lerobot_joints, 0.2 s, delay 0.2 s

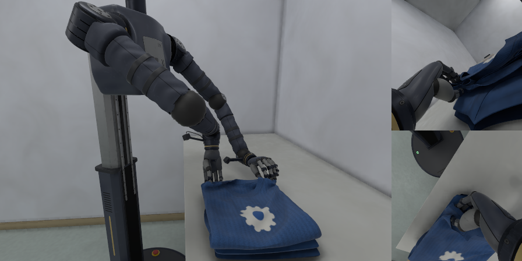R joints 52 -4 -111 81 48 -90 -13, 327 -6 71, 33 -78 -53, -21 49 -85, 11, tips 15 35 124, 21 61 125, 4 61 125, -13 56 122, -28 58 109. L joints 37 29 -97 49 45 59 13, 523 98 71, 49 -67 -56, -33 45 -83, 19, tips 15 -30 125, 21 -63 125, 4 -64 125, -13 -64 122, -28 -66 110. Torso joints 907. Base. Camera 541 -675 447, -36 90 -23, 93 37 -2
{"right_j1.pos": 52.2, "right_j2.pos": -3.6, "right_j3.pos": -111.2, "right_j4.pos": 81.0, "right_j5.pos": 47.9, "right_j6.pos": -90.4, "right_j7.pos": -13.4, "right_grip.pos": 11, "right_thumb_x.pos": 15.0, "right_thumb_y.pos": 34.9, "right_thumb_z.pos": 123.8, "right_index_x.pos": 21.1, "right_index_y.pos": 60.8, "right_index_z.pos": 125.5, "right_middle_x.pos": 4.0, "right_middle_y.pos": 60.6, "right_middle_z.pos": 125.3, "right_ring_x.pos": -12.9, "right_ring_y.pos": 56.3, "right_ring_z.pos": 122.0, "right_little_x.pos": -27.8, "right_little_y.pos": 58.0, "right_little_z.pos": 109.3, "left_j1.pos": 37.1, "left_j2.pos": 29.3, "left_j3.pos": -97.1, "left_j4.pos": 49.1, "left_j5.pos": 44.6, "left_j6.pos": 58.8, "left_j7.pos": 13.5, "left_grip.pos": 20, "left_thumb_x.pos": 15.0, "left_thumb_y.pos": -29.8, "left_thumb_z.pos": 124.5, "left_index_x.pos": 20.6, "left_index_y.pos": -63.4, "left_index_z.pos": 125.2, "left_middle_x.pos": 4.0, "left_middle_y.pos": -63.9, "left_middle_z.pos": 125.2, "left_ring_x.pos": -12.6, "left_ring_y.pos": -64.0, "left_ring_z.pos": 121.8, "left_little_x.pos": -27.9, "left_little_y.pos": -66.1, "left_little_z.pos": 109.6, "t1.pos": 906.6, "forward.pos": 0.0, "left.pos": 0.0, "turn_left.pos": 0.0}

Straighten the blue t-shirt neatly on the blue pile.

{"right_j1.pos": 49.6, "right_j2.pos": -2.3, "right_j3.pos": -106.8, "right_j4.pos": 82.2, "right_j5.pos": 45.4, "right_j6.pos": -90.4, "right_j7.pos": -15.6, "right_grip.pos": 11, "right_thumb_x.pos": 14.8, "right_thumb_y.pos": 34.9, "right_thumb_z.pos": 123.8, "right_index_x.pos": 21.1, "right_index_y.pos": 60.8, "right_index_z.pos": 125.5, "right_middle_x.pos": 4.0, "right_middle_y.pos": 60.9, "right_middle_z.pos": 125.4, "right_ring_x.pos": -12.9, "right_ring_y.pos": 56.2, "right_ring_z.pos": 122.0, "right_little_x.pos": -27.8, "right_little_y.pos": 57.9, "right_little_z.pos": 109.3, "left_j1.pos": 37.9, "left_j2.pos": 32.7, "left_j3.pos": -97.6, "left_j4.pos": 54.1, "left_j5.pos": 44.7, "left_j6.pos": 54.9, "left_j7.pos": 12.8, "left_grip.pos": 19, "left_thumb_x.pos": 15.0, "left_thumb_y.pos": -30.0, "left_thumb_z.pos": 124.5, "left_index_x.pos": 21.1, "left_index_y.pos": -63.6, "left_index_z.pos": 125.5, "left_middle_x.pos": 4.1, "left_middle_y.pos": -63.9, "left_middle_z.pos": 125.3, "left_ring_x.pos": -12.6, "left_ring_y.pos": -63.7, "left_ring_z.pos": 121.8, "left_little_x.pos": -28.2, "left_little_y.pos": -65.9, "left_little_z.pos": 109.5, "t1.pos": 905.8, "forward.pos": 0.0, "left.pos": 0.0, "turn_left.pos": 0.0}
